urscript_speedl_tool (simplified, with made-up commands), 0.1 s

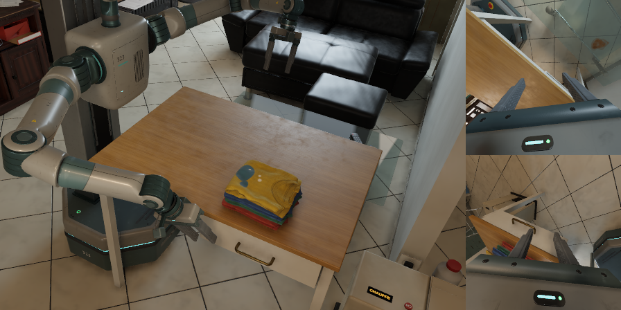R -15 961 821, 50 85 18, -82 40 41, 55. L 249 805 1636, -15 94 -31, 90 26 36, 100. Base. Camera 1728, 5 62 78, 100 -7 0

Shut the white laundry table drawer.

right: speedl(in_tool([0.033, 0.041, -0.194, -0.03, 0.18, 0.02]), a=5)
right: rq_move(121)
left: speedl(in_tool([0.000, 0.000, 0.000, 0.00, 0.00, 0.00]), a=5)
left: rq_move(56)
set_base([0.000, 0.000, 0.00])
